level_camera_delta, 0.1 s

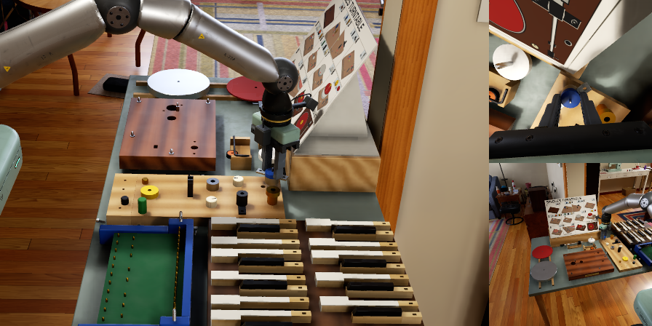R 102 848 1398, 0 100 0, 59 0 -81, 30. Base. Camera 1673, 2 51 86, 100 -5 0

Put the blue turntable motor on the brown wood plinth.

R483478521500492500470
